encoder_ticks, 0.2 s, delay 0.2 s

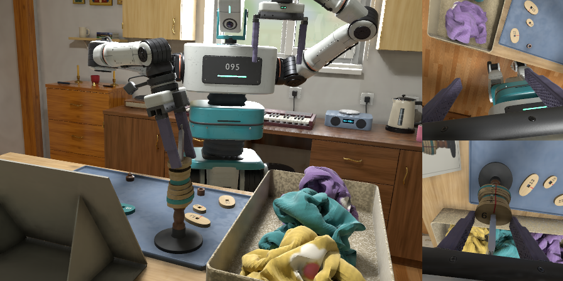R joints 100 35 -93 71 -75 79 -28, 599 -166 228, 13 28 -95, -90 44 0, 71. L joints 127 31 -70 104 -45 115 -90, 281 120 455, 0 0 -100, 0 -100 0, 128. Torso joints 398. Base. Camera 1514 -179 514, -96 8 -25, 7 100 4
3182,2441,989,2859,1196,2945,1734,71,3491,2403,1257,3236,1536,3358,1022,128,398,0,0,2048

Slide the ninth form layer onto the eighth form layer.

3173,2442,987,2860,1192,2936,1733,85,3491,2403,1257,3236,1535,3358,1022,128,398,0,0,2048
